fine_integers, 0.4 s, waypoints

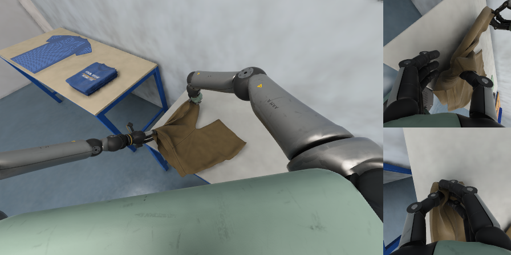R 766 -128 900, 48 -14 -86, -68 -69 -27, 6, tips 0 -13 144, 23 -6 144, 0 10 147, -23 0 145. L 530 171 886, 47 -61 -64, -3 -73 68, 32, tips 0 26 145, 23 -23 147, 0 -24 146, -23 -23 146. Base. Head -8 58. Camera 124 -8 1571, 52 -8 -85, -14 -99 0
76598,-12820,90036,-27086,12109,-7925,579,0,-1334,14371,2303,-569,14358,0,1015,14712,-2303,26,14480,53015,17067,88566,23273,1983,5998,3211,0,2566,14501,2303,-2328,14690,0,-2416,14642,-2303,-2342,14645,0,0,0,-1412,10125

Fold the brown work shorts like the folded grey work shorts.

76647,-12879,90041,-27069,12131,-7949,0,0,1221,12903,2303,-1402,13870,0,-809,13892,-2303,-1108,13888,52408,17925,88913,22161,2306,6540,3121,0,2501,14514,2303,-2357,14698,0,-2409,14648,-2303,-2351,14712,0,-2,0,-1408,10122
